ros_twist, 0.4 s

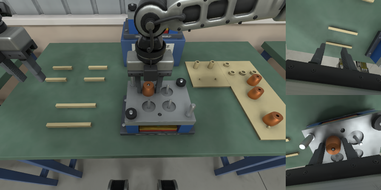R 385 -17 108, 0 0 -100, 2 -100 0, 47. L 370 300 173, 0 0 -100, 0 -100 0, 43. Base. Head 0 52. Camera 115 0 419, 62 0 -79, 0 -100 0

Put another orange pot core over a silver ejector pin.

right_twist: {linear: {x: 0.018, y: -0.061, z: 0.099}, angular: {x: 0.00, y: 0.00, z: 0.00}}
right_gripper: {position: 0.047}
left_twist: {linear: {x: 0.000, y: 0.000, z: 0.000}, angular: {x: 0.00, y: 0.00, z: 0.00}}
left_gripper: {position: 0.043}
cmd_vel: {linear: {x: 0.000, y: 0.000}, angular: {z: 0.000}}
head: {pan: 0.00, tilt: 0.00}
